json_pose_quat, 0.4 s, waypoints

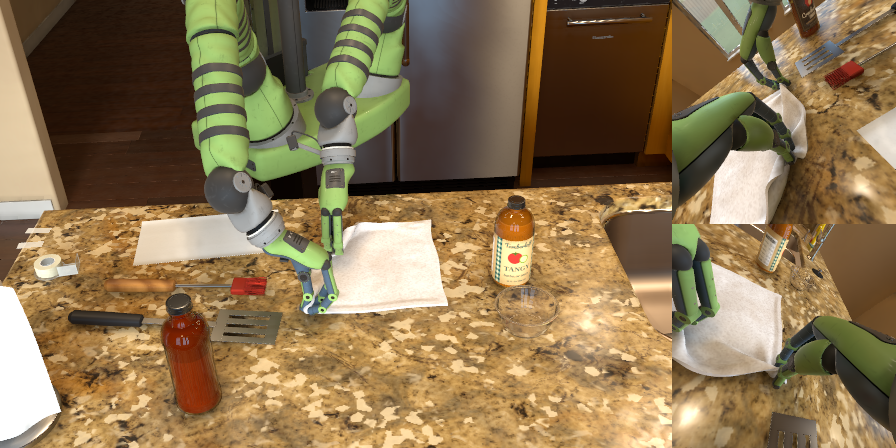R 603 -548 20, 0 0 -100, 87 50 0, 0, tips 15 32 146, 23 47 145, 6 48 144. L 512 -398 22, 0 0 -100, -71 70 0, 1, tips 14 -33 146, 23 -48 143, 6 -50 144. Camera 1411 -1212 878, -61 56 -56, 70 71 -6
{"right": {"position": [0.603, -0.548, 0.020], "rotation": [0.001, 0.501, 0.866, -0.001], "gripper": 0.000, "thumb": [0.015, 0.032, 0.146], "index": [0.023, 0.047, 0.145], "middle": [0.006, 0.048, 0.144]}, "left": {"position": [0.512, -0.398, 0.022], "rotation": [0.000, 0.384, -0.923, -0.002], "gripper": 0.001, "thumb": [0.014, -0.033, 0.146], "index": [0.023, -0.048, 0.143], "middle": [0.006, -0.050, 0.144]}}

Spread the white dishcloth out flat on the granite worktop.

{"right": {"position": [0.603, -0.547, 0.021], "rotation": [0.004, 0.500, 0.866, 0.001], "thumb": [0.016, 0.048, 0.145], "index": [0.021, 0.037, 0.140], "middle": [0.006, 0.042, 0.141]}, "left": {"position": [0.470, -0.398, 0.018], "rotation": [-0.001, 0.387, -0.922, -0.002], "gripper": 0.000, "thumb": [0.015, -0.047, 0.145], "index": [0.021, -0.041, 0.140], "middle": [0.006, -0.045, 0.141]}}
